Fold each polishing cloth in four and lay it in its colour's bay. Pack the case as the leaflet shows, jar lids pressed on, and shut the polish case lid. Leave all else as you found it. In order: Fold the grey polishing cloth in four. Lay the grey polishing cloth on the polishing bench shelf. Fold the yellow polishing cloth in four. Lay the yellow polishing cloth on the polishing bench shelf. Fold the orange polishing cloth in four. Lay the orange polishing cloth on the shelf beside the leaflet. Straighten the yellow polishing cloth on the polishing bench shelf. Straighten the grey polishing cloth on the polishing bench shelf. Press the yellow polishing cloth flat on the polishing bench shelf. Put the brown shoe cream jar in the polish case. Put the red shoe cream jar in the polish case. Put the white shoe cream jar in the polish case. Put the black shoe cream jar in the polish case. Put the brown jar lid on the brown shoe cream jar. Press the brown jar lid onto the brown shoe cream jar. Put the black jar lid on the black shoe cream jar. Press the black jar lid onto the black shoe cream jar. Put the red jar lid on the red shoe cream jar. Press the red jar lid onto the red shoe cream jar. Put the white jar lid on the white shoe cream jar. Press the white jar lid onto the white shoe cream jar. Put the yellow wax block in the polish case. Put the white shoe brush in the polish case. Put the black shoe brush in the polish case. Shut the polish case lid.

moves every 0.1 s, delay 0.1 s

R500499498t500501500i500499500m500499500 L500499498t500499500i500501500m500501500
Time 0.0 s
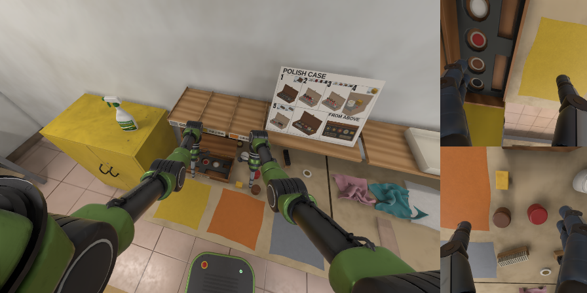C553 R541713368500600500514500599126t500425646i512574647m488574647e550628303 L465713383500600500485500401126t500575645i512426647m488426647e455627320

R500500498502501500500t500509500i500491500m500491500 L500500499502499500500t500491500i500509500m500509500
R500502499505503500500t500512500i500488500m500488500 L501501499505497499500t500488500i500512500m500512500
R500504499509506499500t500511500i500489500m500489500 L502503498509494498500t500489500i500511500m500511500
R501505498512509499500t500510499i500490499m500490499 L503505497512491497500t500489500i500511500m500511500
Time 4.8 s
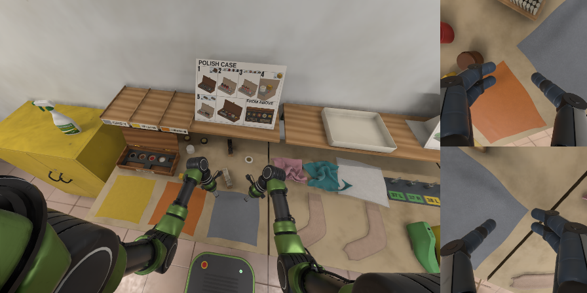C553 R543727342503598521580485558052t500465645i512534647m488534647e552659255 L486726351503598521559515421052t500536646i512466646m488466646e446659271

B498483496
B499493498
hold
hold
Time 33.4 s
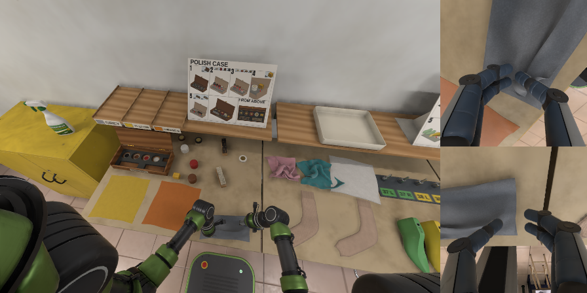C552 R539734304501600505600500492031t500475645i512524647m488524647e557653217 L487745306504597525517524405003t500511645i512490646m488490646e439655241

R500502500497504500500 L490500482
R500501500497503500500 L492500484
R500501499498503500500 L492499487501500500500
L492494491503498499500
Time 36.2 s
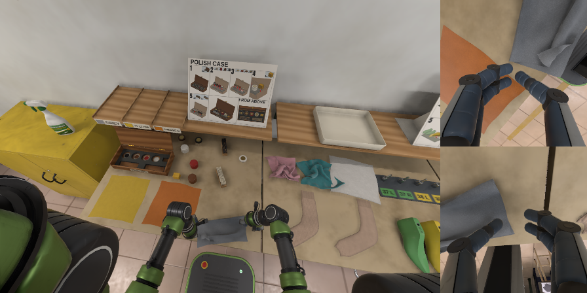C552 R539735304500600500599500485031t500475645i512524647m488524647e557654219 L470731304506596527526525407003t500511645i512490646m488490646e440650223

L517512506485513506500
L515516505486512505500
L513521504487510504500
L510527502488509503500
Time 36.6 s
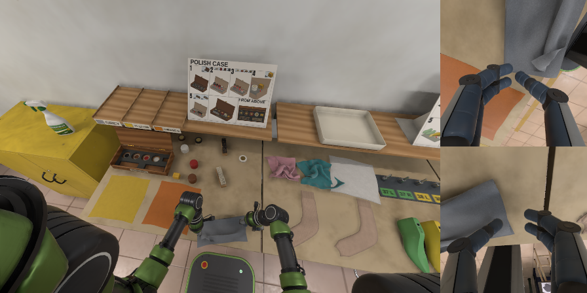C552 R539735304500600500599500485031t500475645i512524647m488524647e557654219 L475736305503599511511510401003t500511645i512490646m488490646e441654238

L508531502490507502500
L505528500
L502522500497502501500
L501513499
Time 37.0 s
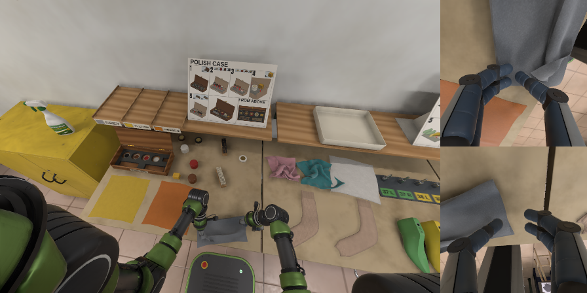C552 R539735304500600500599500485031t500475645i512524647m488524647e557654219 L478745305501600500504500400003t500511645i512490646m488490646e445656249

hold
hold
hold
Lm500499501
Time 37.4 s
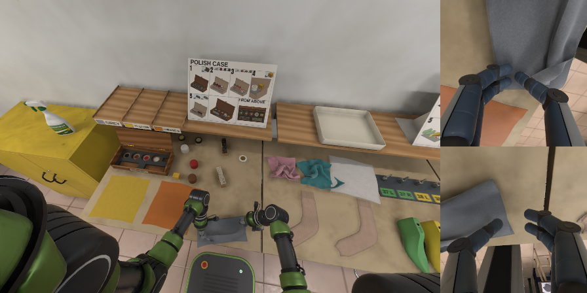C552 R539735304500600500599500485031t500475645i512524647m488524647e557654219 L478747306500600500503500400002t500510645i512490646m488491646e446656251

Lt500502501
Li500500501
hold
L499503499m500498501
L499504498t500502501
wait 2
Lt500513500
Lt500516501
Lt500527505
Lt500527504i500498501
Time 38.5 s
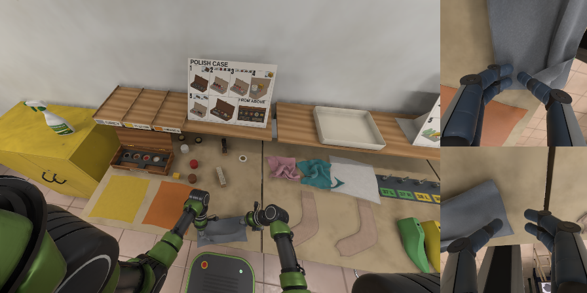C552 R539735304500600500599500485031t500475645i512524647m488524647e557654219 L478747306500600500503500400008t500517645i512491646m488492646e446656251

Lt500528503
L499505497t500528501m500497501
Lt500528499
Lt500527497
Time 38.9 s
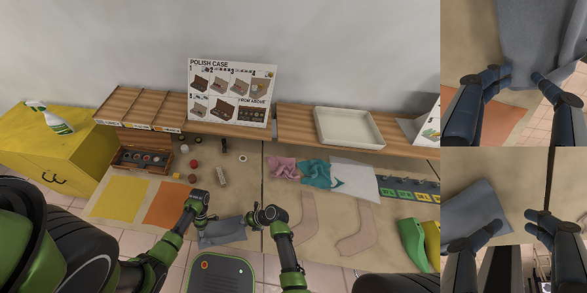C552 R539735304500600500599500485031t500475645i512524647m488524647e557654219 L478746306500600499503499400031t500538648i512490647m488490647e446656251

Lt500522497
Lt500517498
Lt500512498
Lt500511498
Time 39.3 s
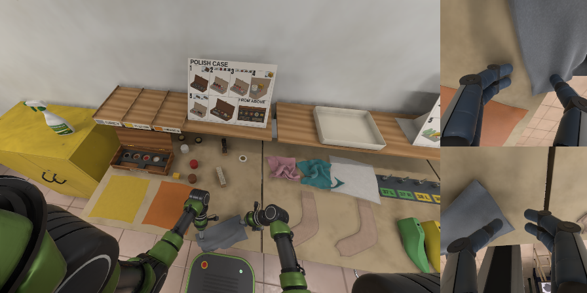C552 R539735304500600500599500485031t500475645i512524647m488524647e557654219 L478747306500600500503500400059t500567645i512490646m488490646e446656251

Lt500511497
Lt500510497
Lt500510496
hold
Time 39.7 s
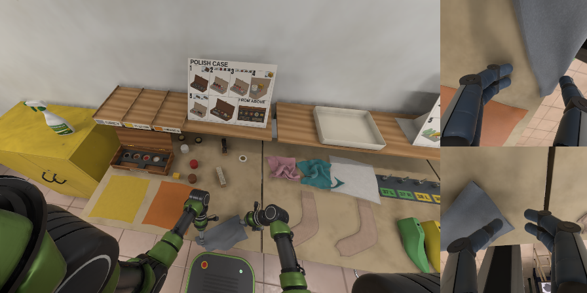C552 R539735304500600500599500485031t500475645i512524647m488524647e557654219 L478747306500600500503500400073t500580642i512490646m488490646e446656251

hold
hold
hold
hold
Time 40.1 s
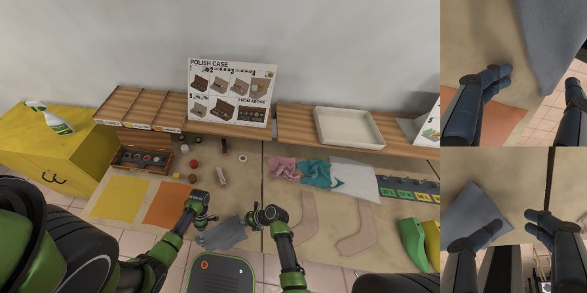C552 R539735304500600500599500485031t500475645i512524647m488524647e557654219 L478747306500600501503501400079t500586640i512490646m488490646e446656251

hold
hold
hold
hold
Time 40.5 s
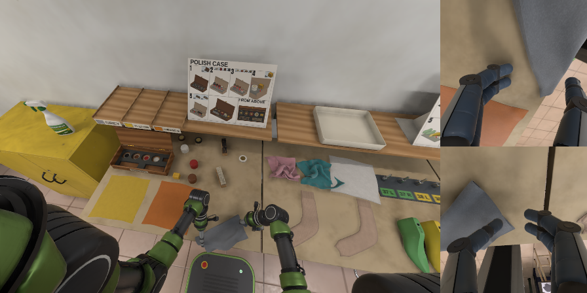C552 R539735304500600500599500485031t500475645i512524647m488524647e557654219 L478747306500600501503501400079t500587640i512490646m488490646e446656251

hold
hold
hold
hold
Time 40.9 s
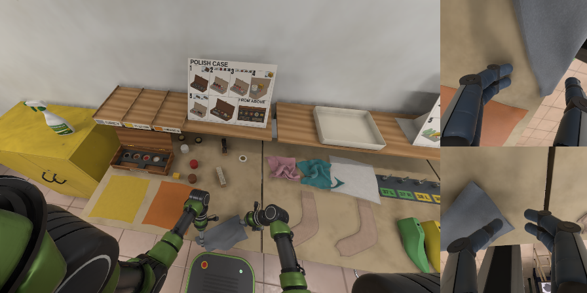C552 R539735304500600500599500485031t500475645i512524647m488524647e557654219 L478747306500600501503501400079t500587640i512490646m488490646e446656251

hold
L500495497499498500500
L500486498499496500500
L501477499500495500500t500504498
L501473500500494500500
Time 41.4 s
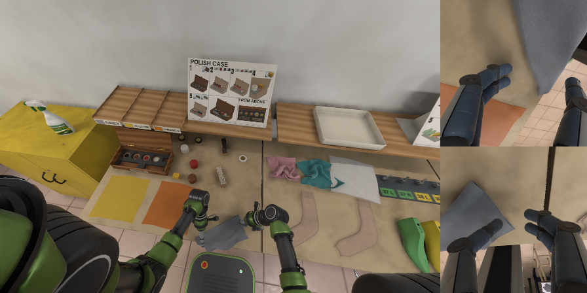C552 R539735304500600500599500485031t500475645i512524647m488524647e557654219 L478745305500600500506500400080t500587639i512489647m488489647e446656250

L501480499
hold
hold
hold
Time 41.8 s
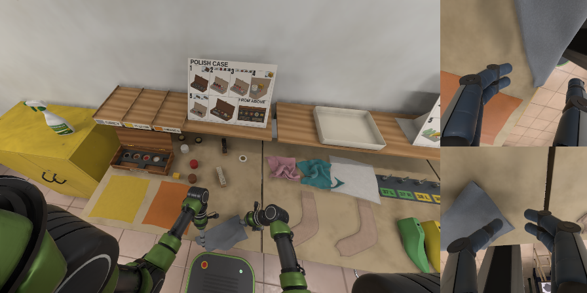C552 R539735304500600500599500485031t500475645i512524647m488524647e557654219 L478739306500600500510500400084t500591637i512489647m488489647e445656248

hold
L503499497500496500500t500486507m500501500
L506499496500491500500t500473508i500500499
L510499494500485500500
L512500493500481500500t500483502
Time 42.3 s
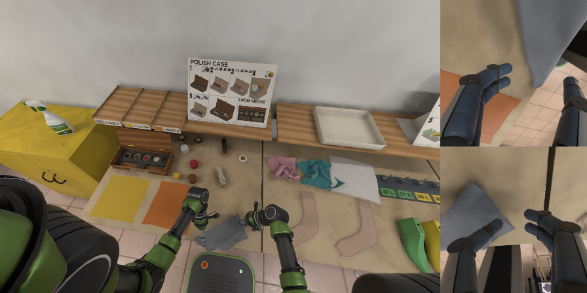C552 R539735304500600500599500485031t500475645i512524647m488524647e557654219 L479739305500600500514500401073t500579643i512489647m488489647e445656247

L513500492500479500500t500488500
L514500492500478499500t500488500
L514499493500477499500t500488500
L514499492500477499500t500488500
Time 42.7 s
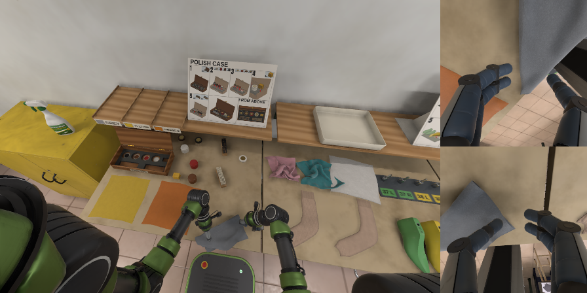C552 R539735304500600500599500485031t500475645i512524647m488524647e557654219 L483739303500600500535500406051t500558646i512490646m488489647e444655245

L513499492500477500500t500488500
L513501492500477500500t500488500
L512504493500479500500t500488500
L512508492500481499500t500488500
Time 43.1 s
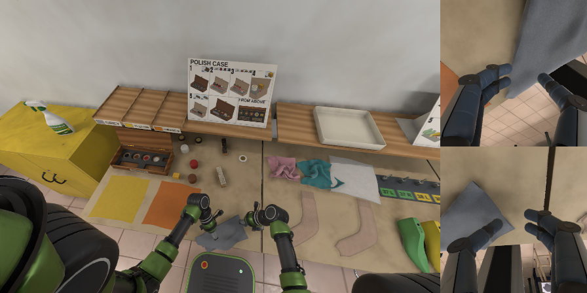C552 R539735304500600500599500485031t500475645i512524647m488524647e557654219 L488739301500600500558500419037t500544646i512489646m488489647e442655242

L510514493501484499500t500488500
L508519493501487499500t500488500
L505521495t500488500
L503519497500496500500t500488500
